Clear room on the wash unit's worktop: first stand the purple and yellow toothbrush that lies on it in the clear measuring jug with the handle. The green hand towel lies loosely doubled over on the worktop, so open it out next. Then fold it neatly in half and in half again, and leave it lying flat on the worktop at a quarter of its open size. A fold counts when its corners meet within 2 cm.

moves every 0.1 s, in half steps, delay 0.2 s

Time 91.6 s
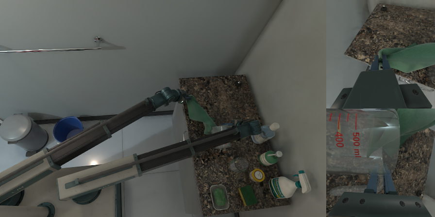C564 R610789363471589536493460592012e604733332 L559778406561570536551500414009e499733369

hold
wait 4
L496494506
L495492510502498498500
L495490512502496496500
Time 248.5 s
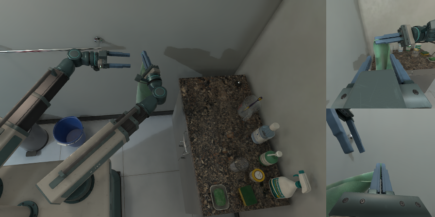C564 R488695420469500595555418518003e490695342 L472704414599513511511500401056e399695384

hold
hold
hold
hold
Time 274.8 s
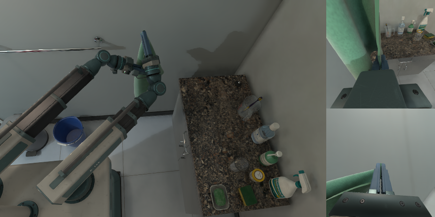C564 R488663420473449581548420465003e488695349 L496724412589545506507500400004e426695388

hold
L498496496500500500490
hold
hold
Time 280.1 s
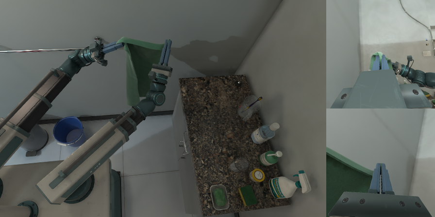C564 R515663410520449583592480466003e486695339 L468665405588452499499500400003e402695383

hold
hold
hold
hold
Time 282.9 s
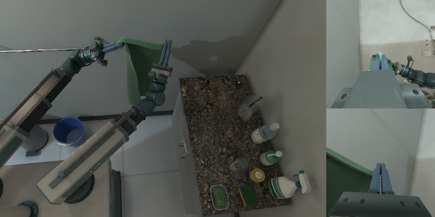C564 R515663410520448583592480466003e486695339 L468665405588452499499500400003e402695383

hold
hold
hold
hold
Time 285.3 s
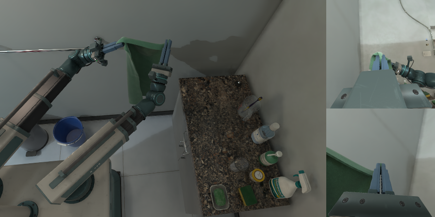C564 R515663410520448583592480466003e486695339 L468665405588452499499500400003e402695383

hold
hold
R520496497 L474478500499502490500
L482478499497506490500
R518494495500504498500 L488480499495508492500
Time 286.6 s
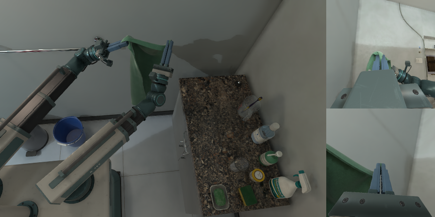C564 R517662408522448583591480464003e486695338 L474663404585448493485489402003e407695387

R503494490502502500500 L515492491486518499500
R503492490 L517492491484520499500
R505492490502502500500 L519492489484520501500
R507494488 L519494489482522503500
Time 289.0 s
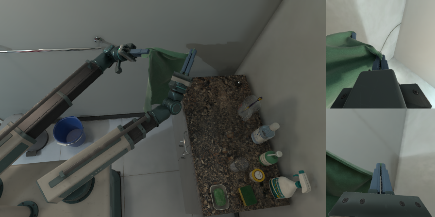C564 R541660396533444576587485452003e500695333 L496660389571444458438422499003e436695395

R500494494500502500500 L498496494498502502500
hold
hold
hold
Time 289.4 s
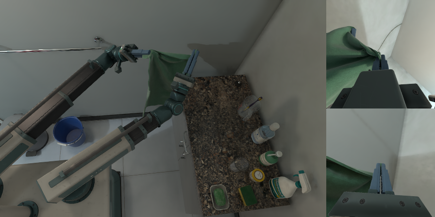C564 R543660395533444576586486451003e502695332 L497660388570444456440420506003e437695395

hold
hold
hold
hold
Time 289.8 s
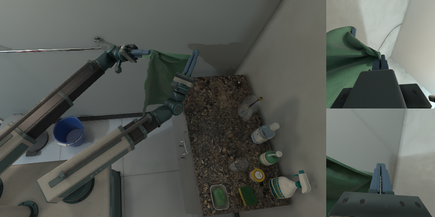C564 R543660395534444576586486451003e502695332 L497660388570444456440420506003e437695395

hold
hold
hold
hold
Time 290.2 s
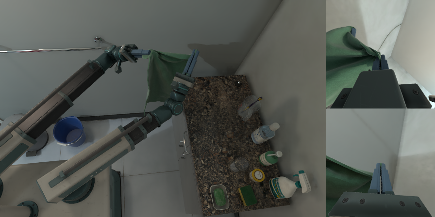C564 R543660395534444576586486451003e502695332 L497660388570444456440420506003e437695395

hold
hold
hold
hold
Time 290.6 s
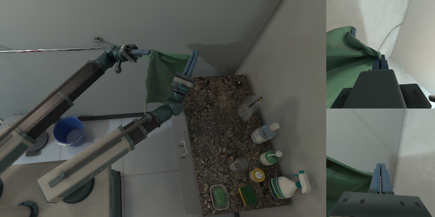C564 R543660395534444576586486451003e502695332 L497660388570444456440420506003e437695395

hold
hold
hold
hold
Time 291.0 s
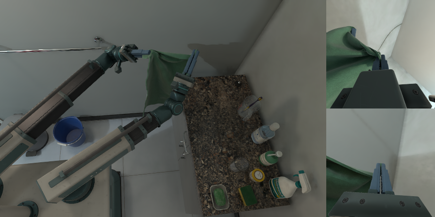C564 R543660395534444576586486451003e502695332 L497660388570444456440420506003e437695395

hold
hold
hold
hold
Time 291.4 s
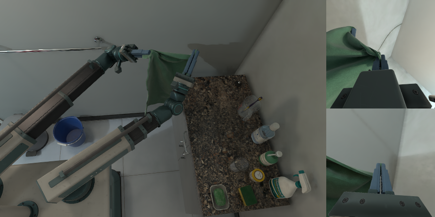C564 R543660395534444576586486451003e502695332 L497660388570444456440420506003e437695395

hold
hold
hold
hold
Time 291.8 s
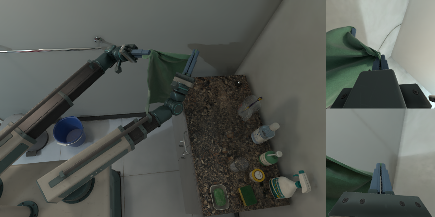C564 R543660395534444576586486451003e502695332 L497660388570444456440420506003e437695395

hold
hold
hold
hold
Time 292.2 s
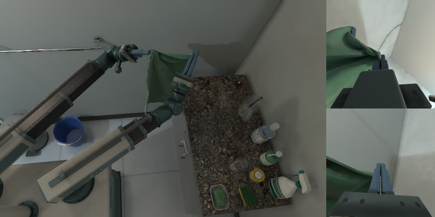C564 R543660395534444576586486451003e502695332 L497660388570444456440420506003e437695395

hold
hold
hold
hold
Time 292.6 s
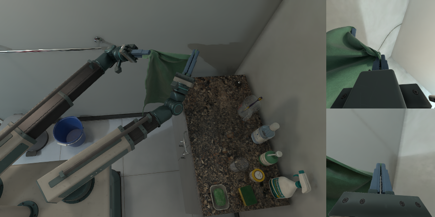C564 R543660395534444576586486451003e502695332 L497660388570444456440420506003e437695395

R506496494 L506496494498502500500
R517496489500502502500 L517496491498502502500
R525496488 L523496488
R527496488500504500500 L523496486498502502500
R527496488500504500500 L525496486
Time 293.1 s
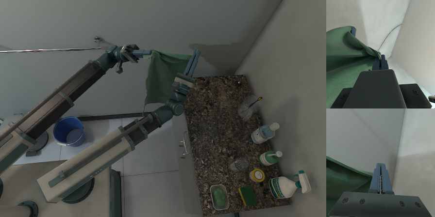C564 R545660394534444576586486451003e504695332 L499660387570444456441420507003e439695395

R529496486500504502500 L529498486498502502500
R531496484500504502500 L531498484498502502500
R531496484500504500500 L531498484498502502500
R533498482498504500500 L531498482498502502500
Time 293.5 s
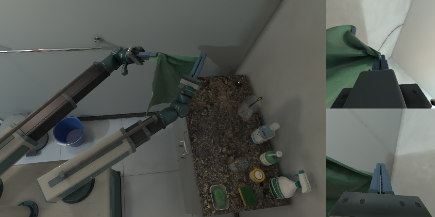C564 R552661392536445575585487449003e508695331 L505660385570444456442419509003e445695393

R535498483498504502500 L534498480498502504500
R537496483500504502500 L536498479498502504500
R540496481500506500500 L536498479498502502500
R538498481500506500500 L538500479498504502500
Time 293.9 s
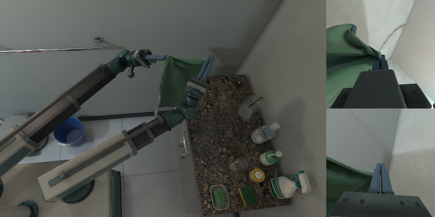C564 R560661389538446575584486447003e514695329 L513661381571445456443418511003e451695390

R540498479500504502500 L540500479498504504500
R542498477500504502500 L538500477498502504500
R540498477500506500500 L536500477498502504500
R540498477500506500500 L536500479498502502500
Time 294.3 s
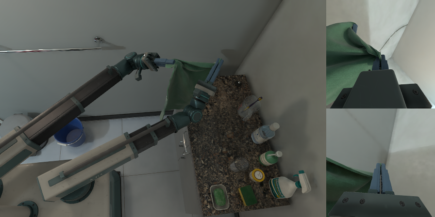C564 R569662385541447574582487444003e521694327 L522661377571446455446417514003e459694387

R540500479500504502500 L538500479498502502500
R542500477500504502500 L538500475498504504500
R540496475500506502500 L536498475498504504500
R536498475500506502500 L536498473498502504500
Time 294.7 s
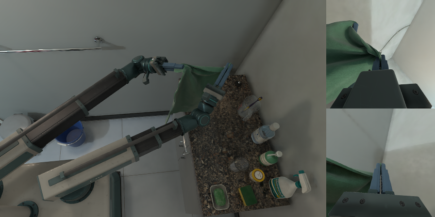C564 R579662381544447573580487442003e528695324 L531662373572447455447416516003e467695383

R536498475498506502500 L534500472498502504500
R536498475498504502500 L532500472498502504500
R536500473498504502500 L532500472500502504500
R536500471498506502500 L530500470500502504500
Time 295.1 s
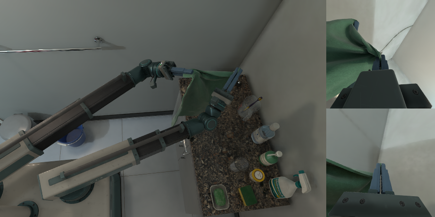C564 R588663375548448571578488439003e534695321 L539663367572448454450415518003e475695379

R534498472500506502500 L530500470500502504500
R532498472500506502500 L530500472500502504500
R532498472498504502500 L528500474500504504500
R532500474498504502500 L528500472500504504500
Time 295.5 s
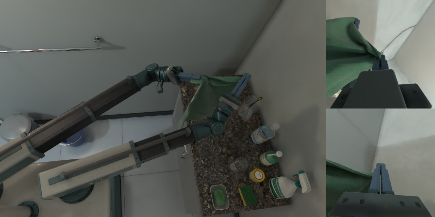C564 R596664370551450570576488437003e540695317 L547664361573449453453414519003e481695374

R532500472498506504500 L528500470500502504500
R530500472 L526500472500502504500
R528500474500504502500 L524502472498504504500
R528500472500506502500 L524502470498504504500
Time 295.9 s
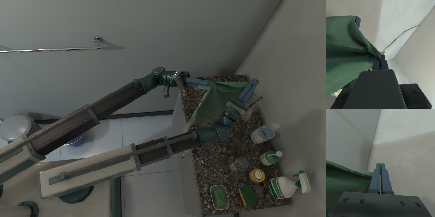C564 R604665364554452569575489434003e546695313 L554665355573451452455413521003e488695370

R528500472498506502500 L522502472500504504500
R526500474498504504500 L520500471502504504500
R526500474498504504500 L522502470502502504500
R524500474498504502500 L520502471500502504500
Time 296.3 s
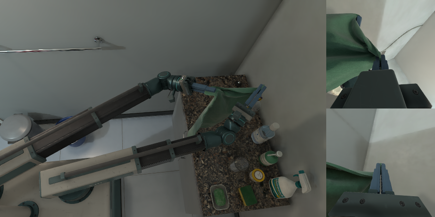C564 R610667358557453568573489432003e550695309 L560666349573453451458412523003e493695366

R524502476498504502500 L518502473500504504500
R522500476500504502500 L518504473500504504500
R522500474500504504500 L516504473500504504500
R520502473 L514502473502504504500
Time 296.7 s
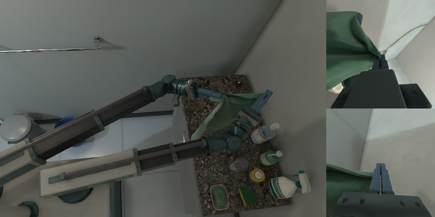C564 R616668353559456567571490431003e554695305 L565667343573455449462411523003e498695362

R520500475498504502500 L514502473
R520500475498504502500 L512502475500502504500
R518500477498504502500 L512502477500504504500
R516500477500504502500 L510502477502504502500
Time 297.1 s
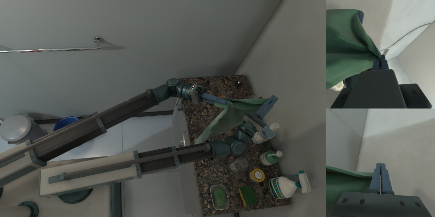C564 R621669347562458566570491429003e557695301 L570669337573458446464409523003e502695358

R516500479500504502500 L510502477502504502500
R514500479500504502500 L508502477
R512500479498502502500 L507500480500502502500
R509498481498502502500 L505500482502502504500
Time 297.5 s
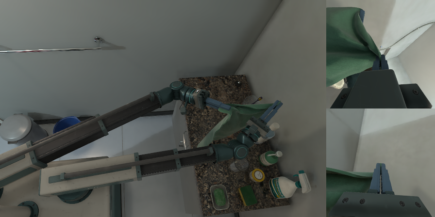C564 R625670343564460566569492428003e559695297 L573670332572460444467409524003e505695355

R509498483 L505500482
R509498485500504502500 L503498482500502502500
R509500487500504502500 L503500484500502502500
hold
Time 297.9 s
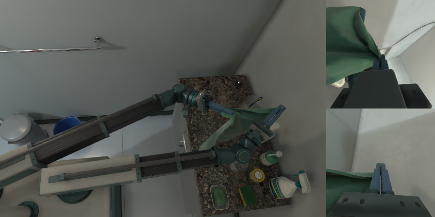C564 R627671338565462565568492427003e561695294 L575671328572461443469408524003e507695352

hold
R498494500500500500500 L494496500
hold
hold
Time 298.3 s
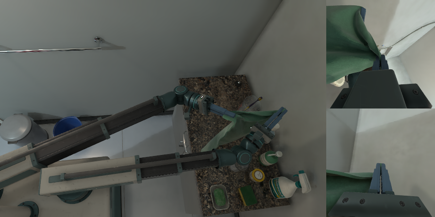C564 R628672337567463564567492426003e561695293 L576671326572462442470408524003e508695351

hold
hold
hold
hold
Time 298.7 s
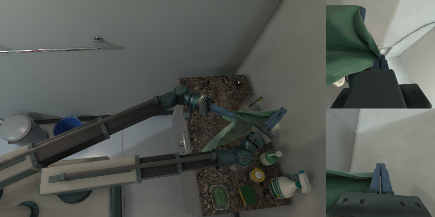C564 R628672337567463565567492426003e561695292 L576672326572462442470408524003e508695350

hold
hold
hold
hold
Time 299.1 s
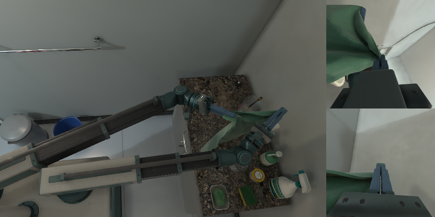C564 R628672337567463565567492426003e561695292 L576672326572462442470408524003e508695350

hold
hold
hold
hold
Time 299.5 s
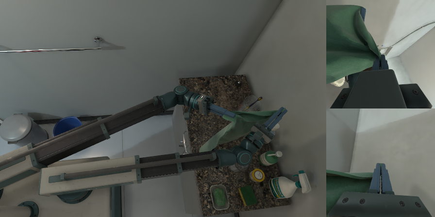C564 R628672337567463565567492426003e561695292 L576672326572462442470408524003e508695350

hold
hold
hold
hold
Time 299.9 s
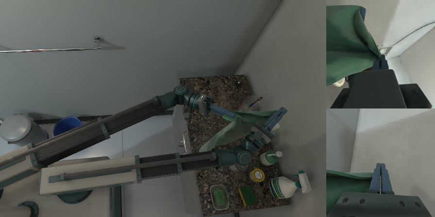C564 R628672337567463565567492426003e561695292 L576672326572462442470408524003e508695350

hold
hold
hold
hold
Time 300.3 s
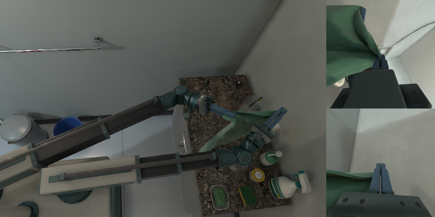C564 R628672337567463565567492426003e561695292 L576672326572462442470408524003e508695350

hold
hold
hold
hold
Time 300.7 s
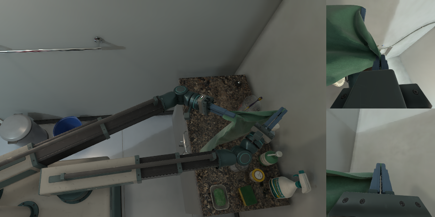C564 R628672337567463565567492426003e561695292 L576672326572462442470408524003e508695350

hold
hold
hold
hold
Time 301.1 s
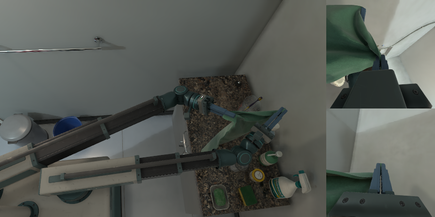C564 R628672337567463565567492426003e561695292 L576672326572462442470408524003e508695350

hold
hold
hold
hold
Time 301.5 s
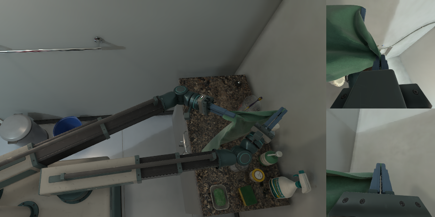C564 R628672337567463565567492426003e561695292 L576672326572462442470408524003e508695350

hold
hold
hold
hold
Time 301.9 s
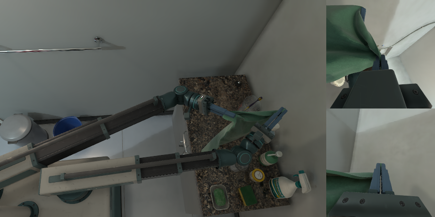C564 R628672337567463565567492426003e561695292 L576672326572462442470408524003e508695350

hold
hold
hold
hold
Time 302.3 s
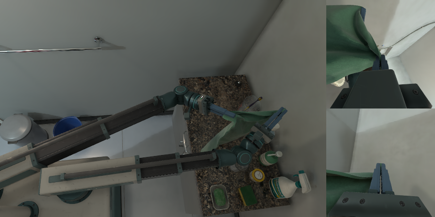C564 R628672337567463565567492426003e561695292 L576672326572462442470408524003e508695350

hold
hold
hold
hold
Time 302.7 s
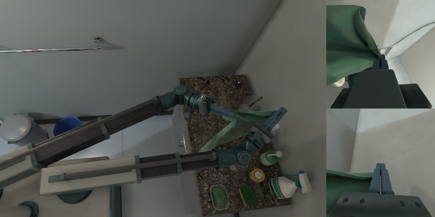C564 R628672337567463565567492426003e561695292 L576672326572462442470408524003e508695350

hold
hold
hold
hold
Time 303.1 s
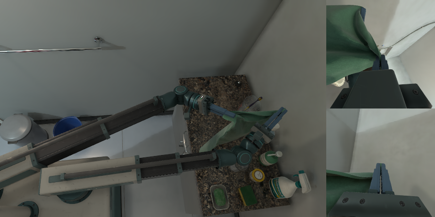C564 R628672337567463565567492426003e561695292 L576672326572462442470408524003e508695350

hold
hold
R500494498500502500500 L496496500506498496500
R498496494498504500500 L496498498513496493500
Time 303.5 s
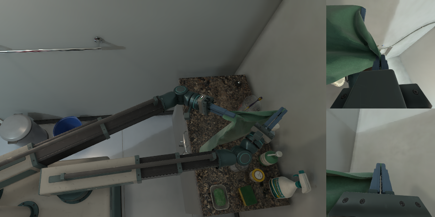C564 R628672337567463565567492426003e561695292 L576672326572462442470408524003e508695350

R499498492498504502500 L496500496515492491500
R499498490498504502500 L496502494517490491500
R499498488498506502500 L498502494521490490500
R499500488498506502500 L498502494523490488500
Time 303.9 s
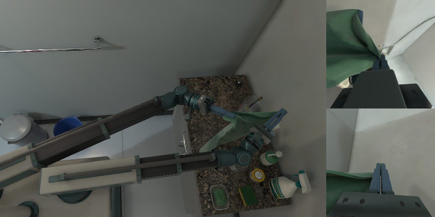C564 R629673335568464564566492425003e561695292 L577672325573463442465408515003e508695350

R497500490498506504500 L499502492523488488500
R497500488498506504500 L499502492523488488500
R497502486498506502500 L499502492523488486500
R497502486498506502500 L501504492523490486500
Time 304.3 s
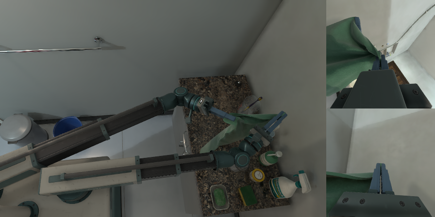C564 R628674333571467562563493423003e559695291 L577674323574466442456410497003e508695349

R497502488498506502500 L501504492523490486500
R497502488498506502500 L501504492523490488500
R497500488498506502500 L501502492519492487500
R499500488500506502500 L500500494517492489500
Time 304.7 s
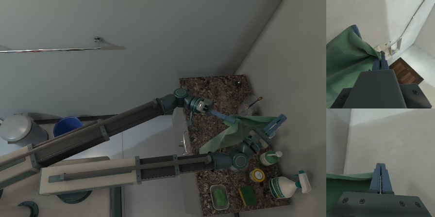C564 R628676330575469559560492420003e557695290 L578675322575468442448417477003e508695347

R499500490500504502500 L500500494517492491500
R499498492498504502500 L498500496515494493500
L498498498508496495500
hold
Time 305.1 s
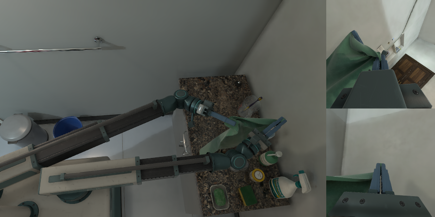C564 R628677328577471557557492418003e555695289 L579677321576470443444425464003e508695346

R498494500500500500500
hold
R496494498
hold
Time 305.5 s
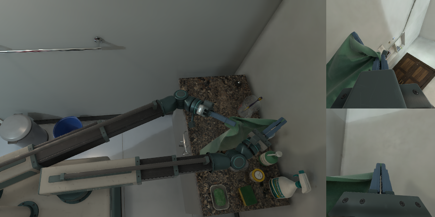C564 R629677327577471557557492418003e555695289 L579677321577470443443427462003e508695345

hold
L496494502
hold
R496494502
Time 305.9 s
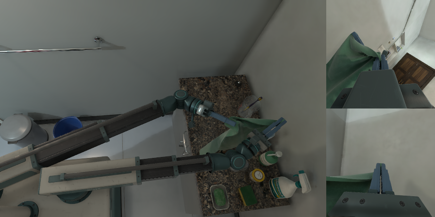C564 R628677327577471557557492418003e555695289 L579677321577470443443427462003e508695345

hold
R498494500
hold
hold
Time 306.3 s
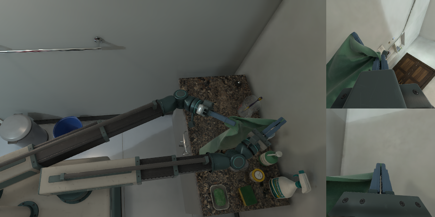C564 R628677328577471557557492418003e554695289 L579677321577470443443427462003e507695346

hold
hold
hold
hold
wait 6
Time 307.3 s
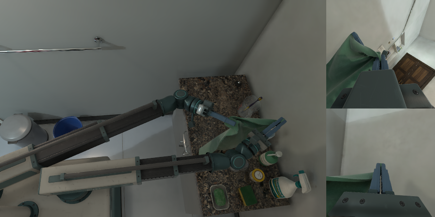C564 R628677328577471557557492418003e555695289 L579677321577470443443427462003e508695346

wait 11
R498490498500500498500 L496496500496502504500
R498488498502500498500 L496496498487506509500
R500486498502500498500 L496496498483508513500
R500486498502500496500 L496496498481508515500
R500486498502502496500 L496496500479508516500
